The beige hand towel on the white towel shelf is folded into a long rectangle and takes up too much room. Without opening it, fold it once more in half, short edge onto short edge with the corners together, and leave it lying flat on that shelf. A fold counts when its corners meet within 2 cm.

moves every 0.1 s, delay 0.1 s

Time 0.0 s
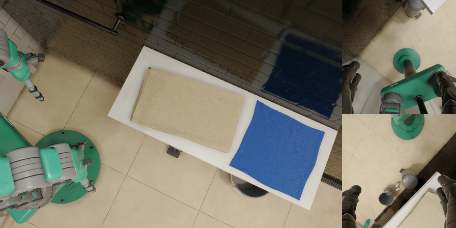C579 R438726256500600500472500596126t500425646i512574647m488574647e380662236 L389730331500600500528500404126t500575645i512426647m488426647e328667317

hold
R506501501502503499500t500506500i500494500m500494500
R516501503505509498500t500512500i500489500m500489500
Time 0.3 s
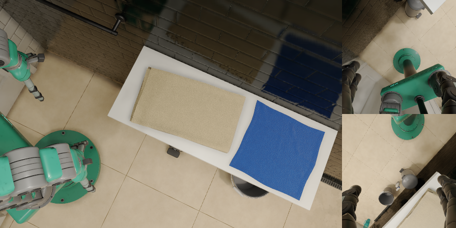C579 R439726256500600500472500596126t500425646i512573647m488573647e380662236 L389730331500600500528500404126t500575645i512426647m488426647e328667317

R527502505509515497500t500511500i500489500m500489500
R536504506512520496500t500509499i500490499m500490499
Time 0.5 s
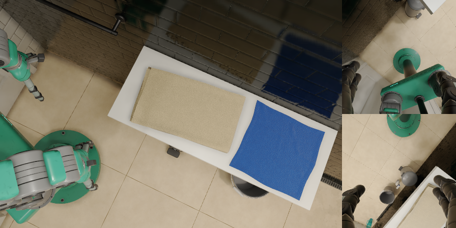C579 R443726257502600505480496598114t500434646i512565647m488565647e381662235 L389730331500600500528500404126t500575645i512426647m488426647e328667317

R541505507514523496500t500507500i500489500m500489500
R544506508515525497500t500506500i500489500m500489500
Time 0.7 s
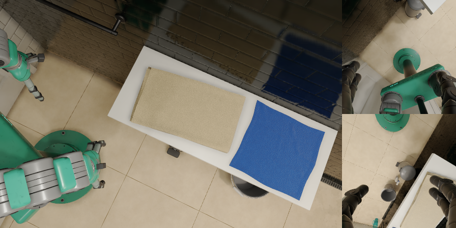C579 R451727258506599513495487599102t500439646i512559647m488559647e386663232 L389730331500600500528500404126t500575645i512426647m488426647e328667317

R544508508515525498500t500506500i500488500m500488500
R545509508515525499500t500506500i500489500m500489500
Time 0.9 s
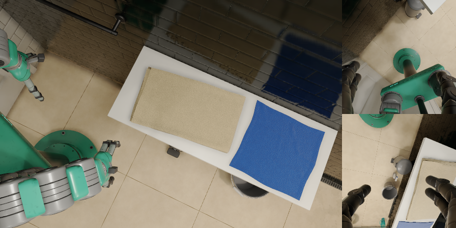C579 R461728260510597522513477596091t500443646i512552647m488552647e391665230 L389730331500600500528500404126t500575645i512426647m488426647e328667317

R544510508516524500500t500507500i500489500m500489500
R545510509516524501500t500508500i500488500m500488500
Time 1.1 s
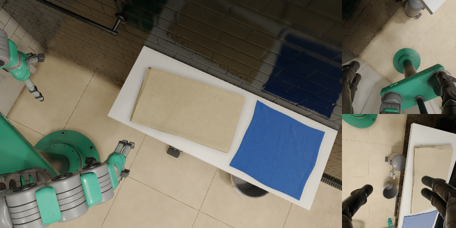C579 R470730262514594530529467590081t500447646i512545647m488545647e397667228 L389730331500600500528500404126t500575645i512426647m488426647e328667317

R546512509516524503500t500509500i500488500m500488500
R547513509517524504500t500509500i500489500m500489500
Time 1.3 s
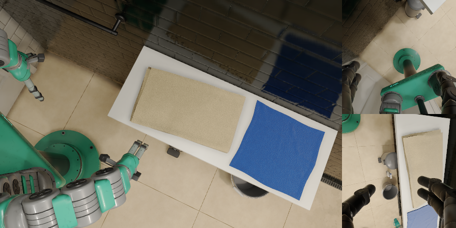C579 R480732264518591537545459579069t500452646i512538647m488538647e403670225 L389730331500600500528500404126t500575645i512426647m488426647e328667317

R546513509517524505500t500509500i500495500m500495500
R547514509516523506500t500510500i500496500m500496500
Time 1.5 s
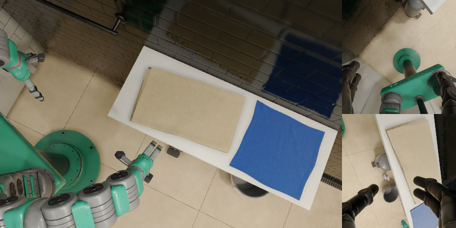C579 R489735266521587545559452565057t500457646i512531647m488531647e411673223 L389730331500600500528500404126t500575645i512426647m488426647e328667317

R548516509516523507500i500499500m500499500
R548516509517523508500t500506499i500493499m500493499
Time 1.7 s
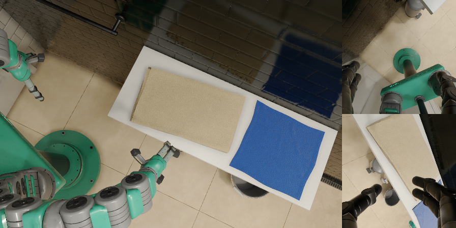C579 R500738268524583550571449549049t500463646i512530647m488530647e418678222 L389730331500600500528500404126t500575645i512426647m488426647e328667317

R549518510516522509500t500502500i500499500m500499500
R548518510516522510500t500503499i500498499m500498499
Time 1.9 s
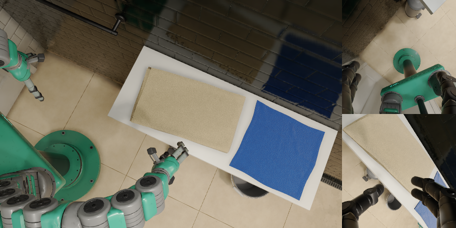C579 R510741269527578556581450531043t500467645i512527647m488527647e426682221 L389730331500600500528500404126t500575645i512426647m488426647e328667317

R549519510516522511500t500503500i500502500m500502500
R550519510516521512500
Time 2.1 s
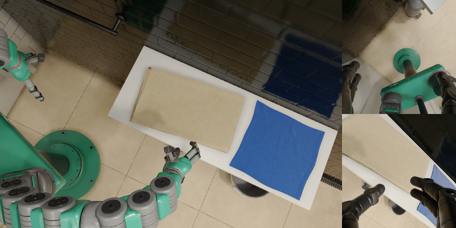C579 R520745271530574560588455512042t500468645i512527646m488527646e435688222 L389730331500600500528500404126t500575645i512426647m488426647e328667317

R550522511515520514500
R551521511514520514500
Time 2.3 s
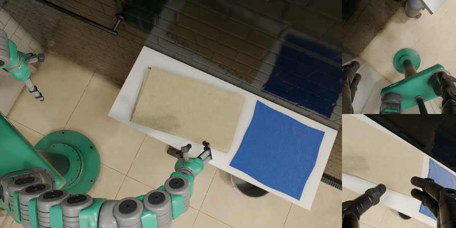C579 R531749274531571563593464495042t500469645i512528646m488528646e444695223 L389730331500600500528500404126t500575645i512426647m488426647e328667317

R549522511513520515500
R547521510513519514500e539535509
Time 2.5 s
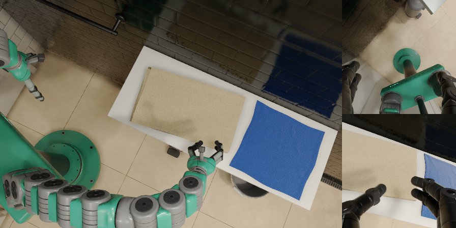C579 R541754276532568566595476479042t500470645i512528646m488528646e453703225 L389730331500600500528500404126t500575645i512426647m488426647e328667317

R543519509511517513500e536532506
R535517506509514511500
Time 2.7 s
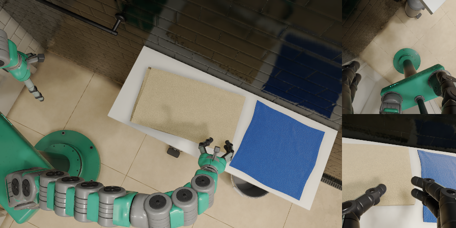C579 R551758277533566567593488465042t500470645i512528646m488528646e462711227 L389730330500600500528500404126t500575645i512426647m488426647e328667317

R525511506506510508500
R513505504
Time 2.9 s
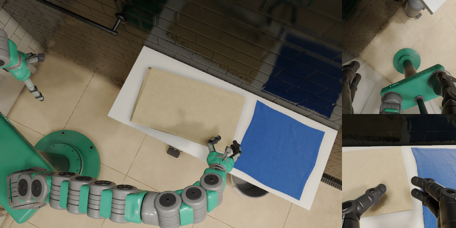C579 R557761279534565568590498457042t500470645i512528646m488528646e470718229 L389730331500600500528500404126t500575645i512426647m488426647e328667318

R503501502502502500500
R500499501
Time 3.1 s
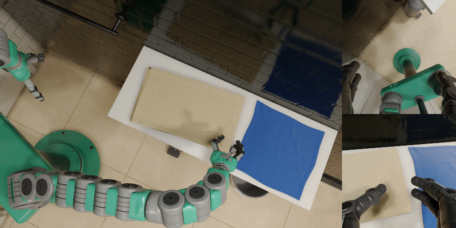C579 R560762279534565568589500455042t500470645i512528646m488528646e473723229 L389730330500600500528500404126t500575645i512426647m488426647e328667317

hold
R502503506
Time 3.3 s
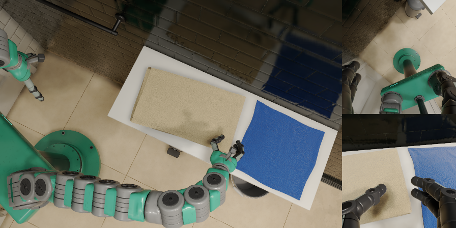C579 R560762279535564568589500454042t500470645i512528646m488528646e472722229 L389730331500600500528500404126t500575645i512426647m488426647e329667317

R509509519499500500500
R515517531
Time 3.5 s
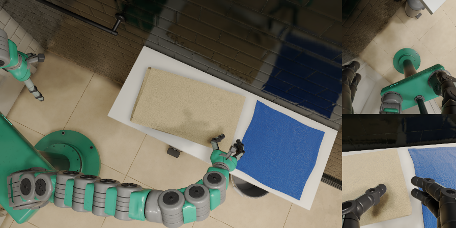C579 R560762281535564568589500454042t500470645i512528646m488528646e472722230 L389730331500600500528500404126t500575645i512426647m488426647e328667317

R518523537499500500500
R518526536e522537521
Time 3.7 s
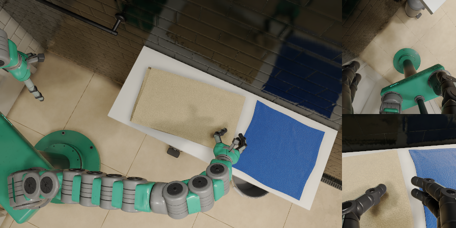C579 R564767288535566567589500454042t500470645i512528646m488528646e476728234 L389730331500600500528500404126t500575645i512426647m488426647e328667317

R515528531500500500500e519535515
R511527523e513528511
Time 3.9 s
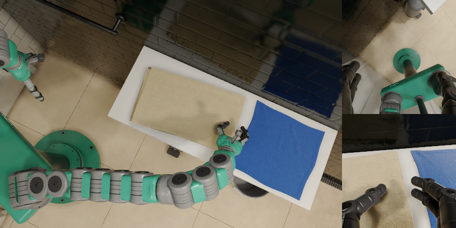C579 R567772295534566567589500454042t500470645i512528646m488528646e481736239 L389730330500600500528500404126t500575645i512426647m488426647e328667317

R507525515e506515508
R505517507
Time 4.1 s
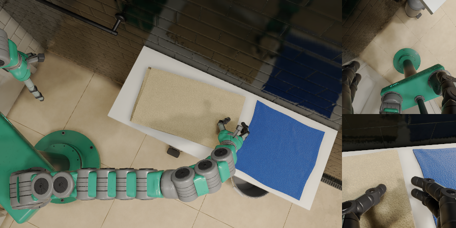C579 R569778300534566567589500455042t500470645i512528646m488528646e484743242 L389730331500600500528500404126t500575645i512426647m488426647e328667317

R502513503
R500509501
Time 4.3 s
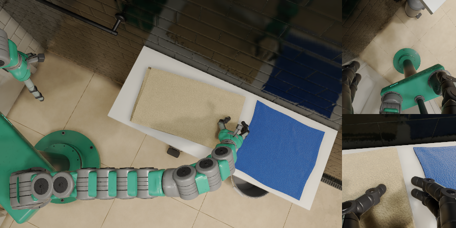C579 R570781301534566567589500455042t500470645i512528646m488528646e485745243 L389730330500600500528500404126t500575645i512426647m488426647e328667317

R500504500
hold
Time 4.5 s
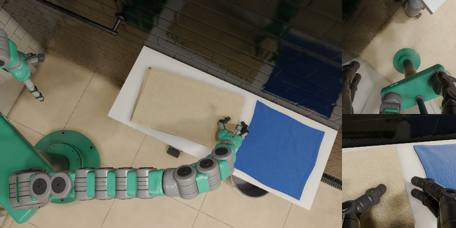C579 R570783301534565567589500454042t500470645i512528646m488528646e484744243 L389730330500600500528500404126t500575645i512426647m488426647e329667317

hold
hold
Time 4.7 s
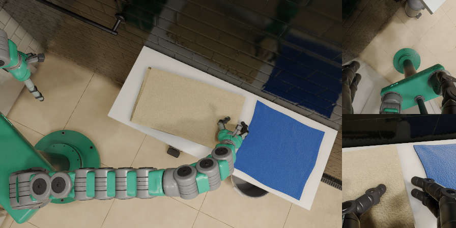C579 R570783301534566567589500454042t500470645i512528646m488528646e484744243 L389730331500600500528500404126t500575645i512426647m488426647e328667317

R500503501
R500505501
Rt500501500
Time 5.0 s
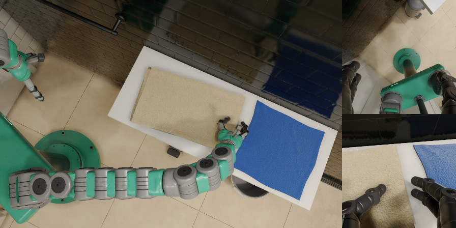C579 R570783301534566567589500454042t500470645i512528646m488528646e484743243 L389730331500600500528500404126t500575645i512426647m488426647e328667317

hold
hold
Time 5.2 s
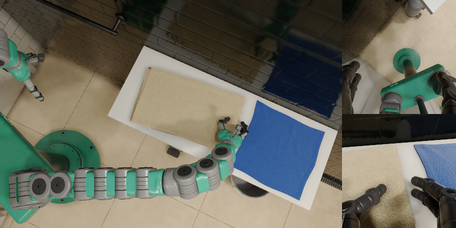C579 R570783301534566567589500455041t500470645i512528646m488528646e484743243 L389730331500600500528500404126t500575645i512426647m488426647e328667317

R500501500t500504500i500495500m500495500
R499499501
R498499502t500504500i500495500m500495500
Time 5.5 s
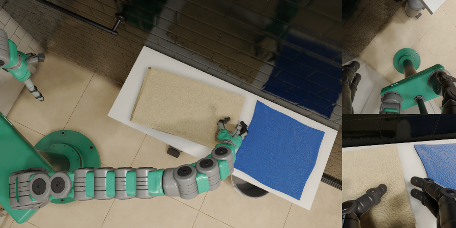C579 R570783301534566567589500455038t500471645i512526646m488526646e484743243 L389730331500600500528500404126t500575645i512426647m488426647e328667317

R497501502t500505500i500495500m500495500
R497501502i500495500m500495500
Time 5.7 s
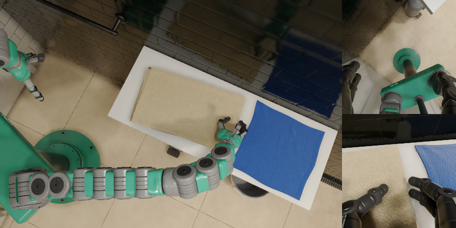C579 R569783301534566567589500455033t500474645i512523646m488523646e483742243 L389730331500600500528500404126t500575645i512426647m488426647e328667317

R497500502t500504500i500495500m500495500
R497499502499500497500t500504500i500495500m500495500
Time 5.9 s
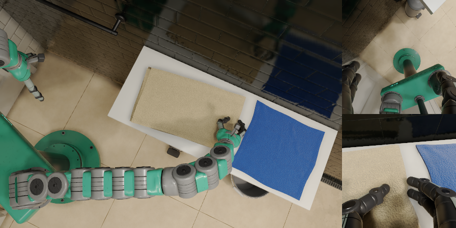C579 R568783302534566567589500454027t500476645i512520646m488521647e482740243 L389730331500600500528500404126t500575645i512426647m488426647e329667317

R496499502498500495500t500504500i500495500m500495500
R496498502496500491500t500504500i500495500m500494500
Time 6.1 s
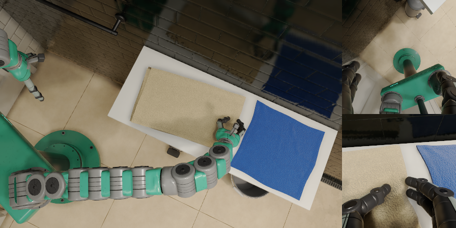C579 R568783302536565567589498455023t500479645i512517646m488519647e481738244 L389729331500600500528500404126t500575645i512426647m488426647e329667317

R497500502495501488500t500504500i500495500m500494499
R497497501495501487500t500504500i500495500m500494499
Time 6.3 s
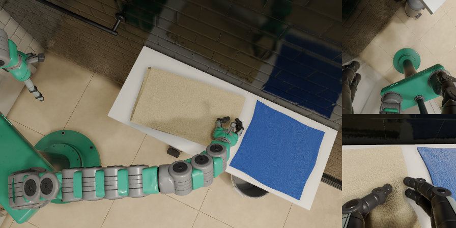C579 R567782302541564565589490455018t500481645i512515647m488517647e478733244 L389730331500600500528500404126t500575645i512426647m488426647e329667317

R498498500495500488500t500504500i500495500m500494499
R499498500496500490500t500505500i500495500m500495500
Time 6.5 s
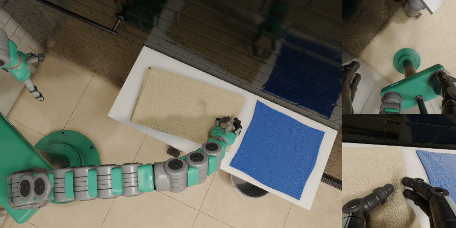C579 R567782303546562563587480455013t500482645i512512647m488514647e474728246 L389730331500600500528500404126t500575645i512426647m488426647e329667318

R500500500497501493500t500505500i500495500m500495500
R501500500498501496500t500505500i500495500m500494500
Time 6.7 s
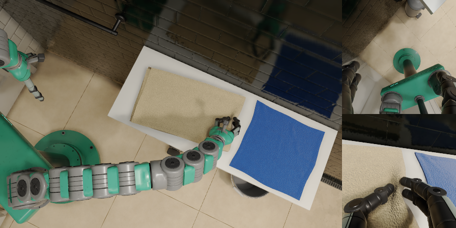C579 R566781303551560562586474456009t500484646i512509647m488512647e471726247 L389730331500600500528500404126t500575645i512426647m488426647e329667317

Rt500506500i500495500m500493500
Rt500502499i500494500m500493499
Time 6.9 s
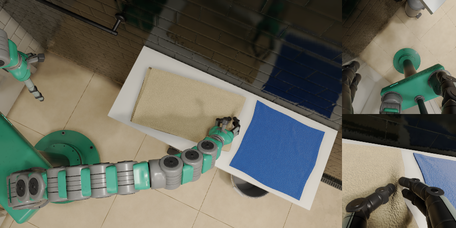C579 R567781303552560561585471455006t500485646i512507647m488511648e470725247 L389730331500600500528500404126t500575645i512426647m488426647e329667317

Ri500494499m500491498
Rm500490498
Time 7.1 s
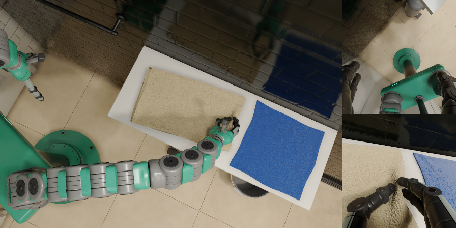C579 R567781303552560561585471455005t500485647i512505648m488509648e470725247 L389730331500600500528500404126t500575645i512426647m488426647e328667317

Rt500514495i500492496m500489495
Rt500523490i500486492m500483491
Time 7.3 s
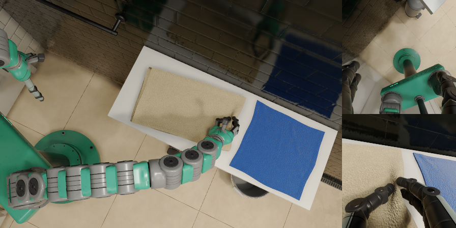C579 R567781303552560561585471455004t500484646i512503647m488507649e470725247 L389730331500600500528500404126t500575645i512426647m488426647e328667317

Rt500529485i500481489m500479488
hold
Rm500479488
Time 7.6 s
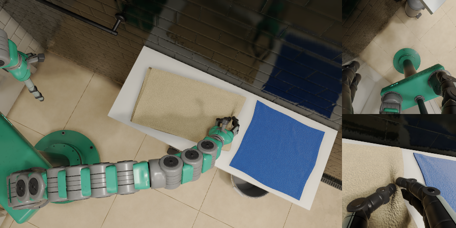C579 R567781303552560561585471456000t500487646i512503647m488507647e470725248 L389730331500600500528500404126t500575645i512426647m488426647e328667317

hold
R500500500
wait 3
Re498504502
hold
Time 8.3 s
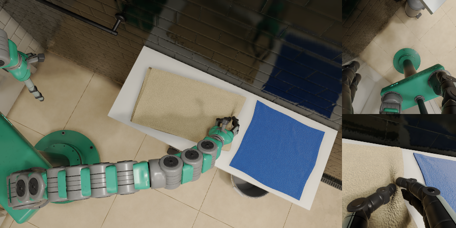C579 R567781303552560561585471456000t500487646i512503647m488507647e470724248 L389730331500600500528500404126t500575645i512426647m488426647e328667317

R499502501500500500500e497507503
Re497506503 L500500500
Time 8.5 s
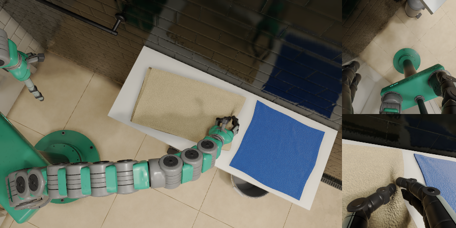C579 R567781303552560561585471456000t500487646i512503647m488506647e470725248 L389730331500600500528500404126t500575645i512426647m488426647e328667317

R501500500
Re498506504
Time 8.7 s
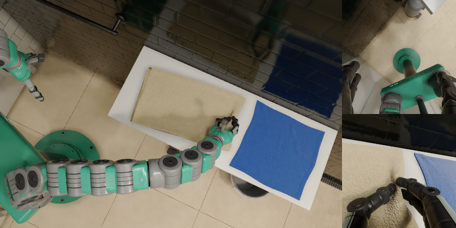C579 R566781303552560561585471456000t500487646i512503647m488506647e469727248 L389730330500600500528500404126t500575645i512426647m488426647e329667317

hold
Re497509506 L500500500
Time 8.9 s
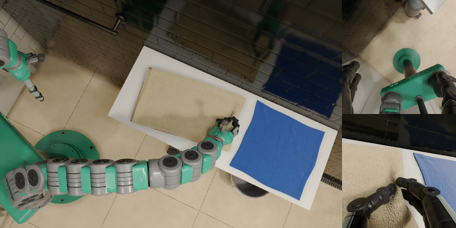C579 R567781303552560561585471456000t500487646i512503647m488506647e469728249 L389730331500600500528500404126t500575645i512426647m488426647e328667318

R500501500e497510507
Re496511509
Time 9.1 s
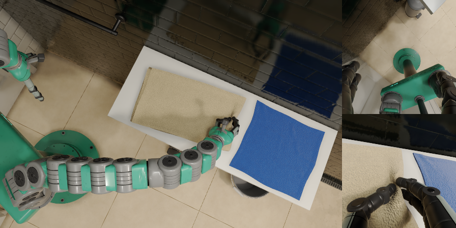C579 R567781302552560561585471456000t500487646i512502646m488506647e469729250 L389730331500600500528500404126t500575645i512426647m488426647e328667318

Re497511509
Re497512509
